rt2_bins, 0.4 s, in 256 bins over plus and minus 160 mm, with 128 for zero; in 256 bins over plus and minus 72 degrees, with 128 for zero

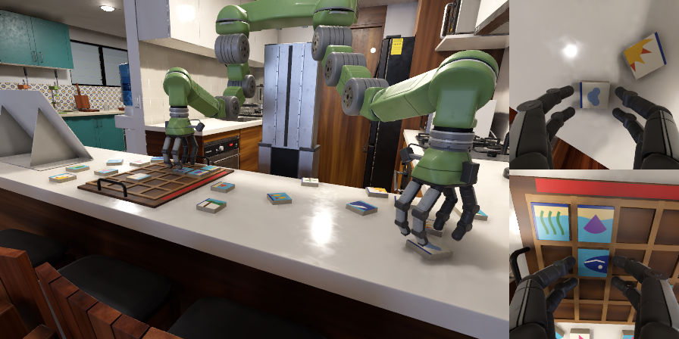R 435 -185 1005, 0 0 -100, 100 7 0, 52, tips 18 -34 147, 18 34 146, -18 34 146, -18 -34 146. L 591 509 1001, 0 0 -100, -67 74 0, 60, tips 19 38 147, 18 -38 146, -18 -38 146, -18 38 147. Base. Camera 1131 413 1225, -87 -41 -26, -43 90 2

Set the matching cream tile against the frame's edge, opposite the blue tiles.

0 128 128 128 128 128 128 150 128 128 128 128 128 128 128 128 128 128 128 128 128 128 111 128 127 127 134 128 128 128 128 128 128 128 128 128 128 128 128 128 128 128
